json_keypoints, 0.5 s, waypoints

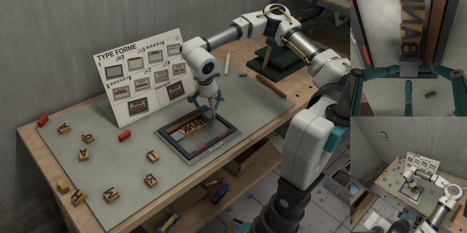R 434 -42 67, 0 -34 -94, 86 -48 17, 36, tips 0 -27 199, 24 15 200, -16 9 197. Base. Camera -117 706 854, 53 -52 -67, -66 -75 5
{"arm": {"points": [434.5, -0.4, 179.2, 409.7, -28.2, 61.7, 458.3, -55.1, 71.4], "thumb": [0.0, -27.1, 199.3], "index": [24.1, 14.9, 199.7], "middle": [-15.8, 9.1, 197.3]}, "base": [0.0, 0.0, 0.000]}

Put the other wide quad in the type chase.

{"arm": {"points": [435.6, -0.5, 153.9, 416.1, -31.3, 37.5, 454.0, -52.3, 45.0], "thumb": [0.0, -20.9, 198.2], "index": [16.0, 7.4, 196.8], "middle": [-15.1, 8.9, 197.3]}, "base": [-0.1, -0.1, 0.000]}
